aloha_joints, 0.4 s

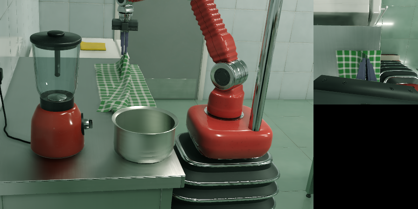R joints 49 28 83 0 70 49, 420 -457 75, -1 1 -100, -99 14 1, 3. Camera 690 1697 693, -19 -90 -38, -98 18 7
[0.851, 0.482, 1.450, -0.001, 1.220, 0.858, 0.03]

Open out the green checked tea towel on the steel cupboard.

[0.760, 0.606, 1.130, 0.002, 1.418, 0.946, 0.04]
